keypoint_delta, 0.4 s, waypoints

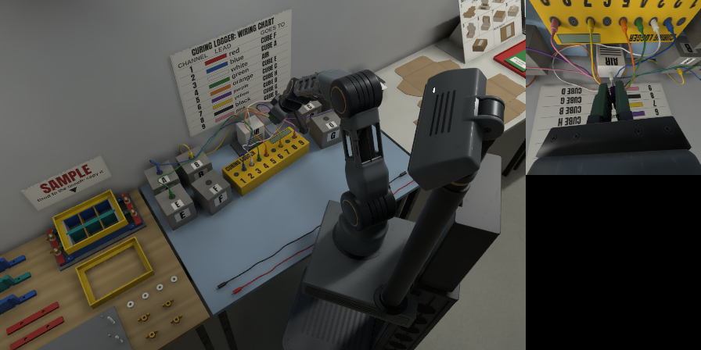R 4 1006 1051, -41 87 29, -61 -2 -79, 11. Base. Camera 1242, -3 78 62, 100 4 0

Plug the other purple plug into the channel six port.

R504600492494501492507501508 B500500500
